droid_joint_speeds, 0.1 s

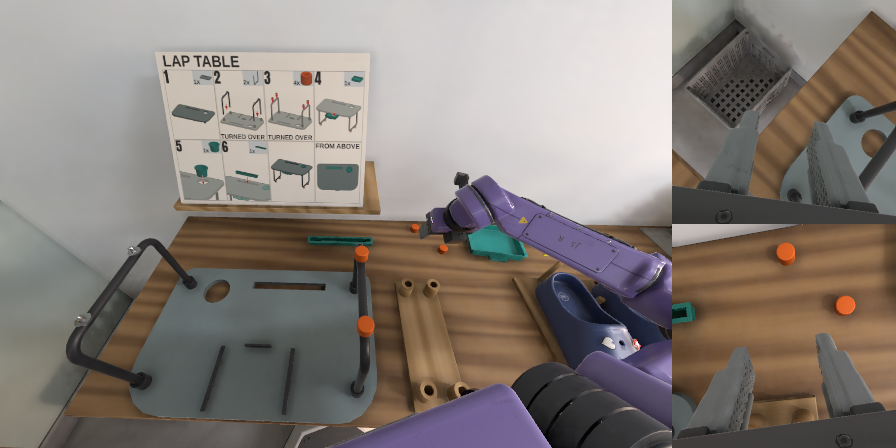R joints 141 96 44 132 39 97 25, 449 -379 151, 43 -12 -90, -27 -96 0, 50. L joints 131 99 86 127 43 119 0, 420 433 323, 55 14 -82, 25 -97 0, 40. Torso joints 705. Base. Head -16 47. Camera 127 -22 621, 66 -19 -73, -28 -96 0

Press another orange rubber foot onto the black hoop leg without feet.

[-0.17, 0.84, -0.11, -0.23, -0.17, -0.98, -0.60, 0.46, 0.00, 0.01, 0.00, 0.00, 0.00, 0.00, -0.01, 0.57, 0.000, 0.000, 0.000, 0.00, 0.00, 0.00]
